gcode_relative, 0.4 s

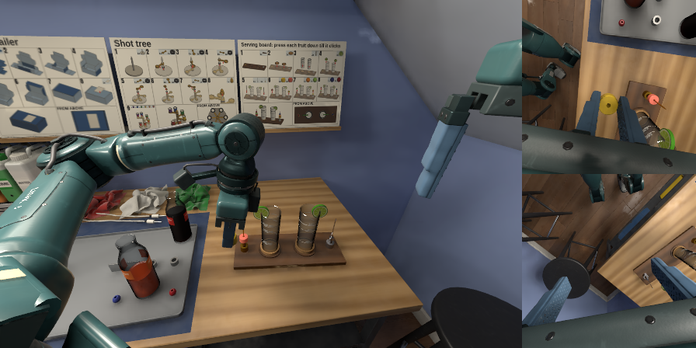R 337 -101 406, 0 0 -100, 0 100 0, 110. L 338 221 215, -7 16 -98, 88 47 1, 24. Base. Head 26 29. Camera 111 40 510, 79 38 -48, 43 -90 0

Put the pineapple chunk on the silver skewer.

T2 G91 G1 X76.2 Y-57.7 Z1.7 A1.0 B0.1 C-11.0 S14.3
